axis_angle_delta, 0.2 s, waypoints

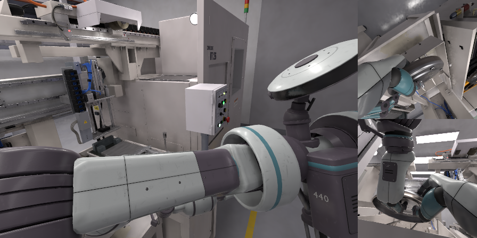R 346 677 121, 11 95 -31, 37 25 89, 30, tips 23 42 150, 29 91 154, 6 94 155. L 313 745 155, 65 76 1, 5 -5 100, 10, tips 25 -62 147, 30 -91 154, 4 -93 161. Camera -306 493 726, 92 -22 -34, -25 -97 -4

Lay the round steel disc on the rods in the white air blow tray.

right position: -0.1 -0.2 -0.2; rotation: -0.78 0.62 -0.13 0.6; gripper: 5.9; thumb: -0.1 -2.2 0.3; index: 0.0 1.3 0.1; middle: 0.0 0.9 -0.1
left position: -0.1 -0.1 0.8; rotation: 0.51 -0.86 0.10 1.4; gripper: 0.0; thumb: 0.1 -1.4 -0.6; index: 0.0 1.8 -0.4; middle: 0.3 3.6 -1.3
